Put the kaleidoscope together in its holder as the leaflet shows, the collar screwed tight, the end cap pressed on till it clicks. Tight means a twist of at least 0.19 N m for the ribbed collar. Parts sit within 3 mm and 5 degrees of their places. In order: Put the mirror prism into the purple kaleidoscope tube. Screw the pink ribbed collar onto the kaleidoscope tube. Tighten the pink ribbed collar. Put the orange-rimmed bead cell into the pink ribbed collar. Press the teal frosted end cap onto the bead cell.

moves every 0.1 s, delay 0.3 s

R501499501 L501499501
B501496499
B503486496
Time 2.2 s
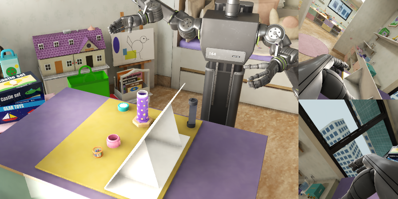C531 R467604580462532413408500540081t513490603i518589604m503589605r489590602l476588586e489592681 L593625514404523512510491599080t513510603i518411604m503411605r489410602l476412586e679670560

B507472491
B510459487
B512448484
B513442483
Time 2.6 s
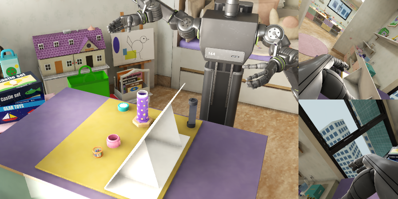C531 R465603581462532413408499540081t513490603i518589604m503589605r489590602l476588586e487592681 L590625515404523513511491599080t513510603i518411604m503411605r489410602l476412586e677670559

B514440482
B513443483
B511449484
B509459487
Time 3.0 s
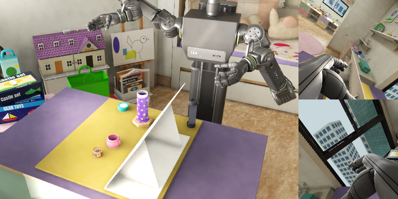C531 R434604590457532415411500545081t513490603i518589604m503589605r489590602l476588586e463592690 L556625518405524518516491598080t513510603i518411604m503411605r489410602l476412586e645670558

B507472491
B504486496
hold
hold
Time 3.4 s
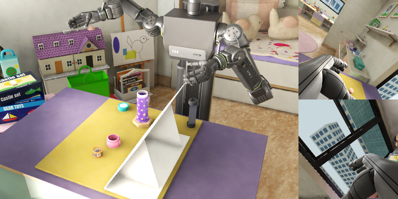C531 R414604599454532417412500548081t513490603i518589604m503589605r489590602l476588586e447591697 L533624522405524521520491598080t513510603i518411604m503411605r489410602l476412586e624670558

hold
hold
hold
hold
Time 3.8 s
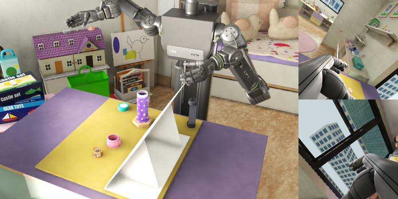C531 R415604598454532417412500548081t513490603i518589604m503589605r489590602l476588586e446591697 L534625521405523522520491598080t513510603i518411604m503411605r489410602l476412586e623670558

hold
hold
L507508500497502498500
L513518499494505494500
